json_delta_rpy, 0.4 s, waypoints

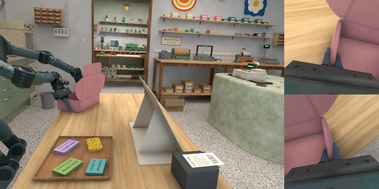R 511 -139 830, 46 -33 -83, -59 -81 -1, 10. L 643 55 829, 44 -32 -84, -59 -81 0, 9. Base. Camera 524 -1438 1244, 31 92 -24, 95 -31 5

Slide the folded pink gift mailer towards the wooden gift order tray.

{"right": {"position": {"x": 0.1, "y": -0.8, "z": -9.2}, "rotation": {"roll": -0.2, "pitch": 0.5, "yaw": -0.1}, "grip": 0.00}, "left": {"position": {"x": 0.5, "y": -1.0, "z": -4.0}, "rotation": {"roll": 0.0, "pitch": 0.0, "yaw": -0.5}, "grip": 0.04}}
